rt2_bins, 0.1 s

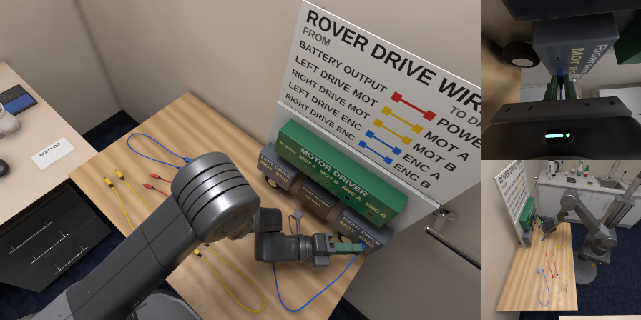R -50 -691 110, -48 -88 0, 0 0 100, 13. Camera -68 -296 843, 45 -30 -84, -47 -88 6

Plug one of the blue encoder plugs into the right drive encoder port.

0 128 128 128 128 128 128 186
